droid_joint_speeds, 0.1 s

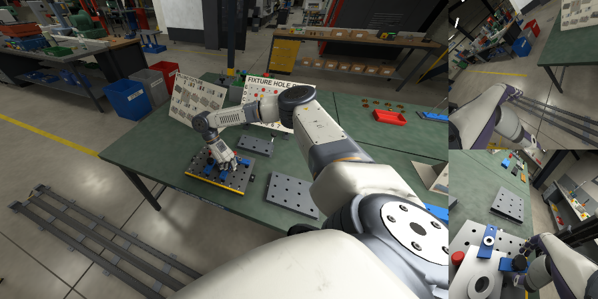R joints 88 34 -110 83 109 -102 -152, 480 -234 956, 0 1 -100, -94 -34 0, 44, tips 15 17 124, 23 77 125, 6 77 125, -10 41 66, -21 39 60. L joints -8 75 46 119 81 -95 18, 412 465 1215, 0 0 -100, -100 0 0, 96, tips 15 12 123, 21 -106 124, 4 -106 125, -13 -107 122, -28 -104 102. Torso joints 781. Base. Head -28 47. Camera 121 -36 1493, 61 -32 -73, -47 -88 0

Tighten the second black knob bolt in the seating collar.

[0.00, -0.01, 0.00, -0.01, 0.00, 0.00, 0.01, 0.54, 0.000, 0.000, 0.000, 0.000, 0.000, 0.000, 0.000, 0.000, 0.000, 0.000, 0.000, 0.000, 0.000, 0.000, 0.000, 0.00, -0.01, 0.00, -0.01, 0.00, 0.00, -0.02, 0.00, 0.000, 0.000, 0.000, 0.000, 0.000, 0.000, 0.000, 0.000, 0.000, 0.000, 0.000, 0.000, 0.000, 0.000, 0.000, 0.000, 0.000, 0.000, 0.00, 0.00, 0.00]
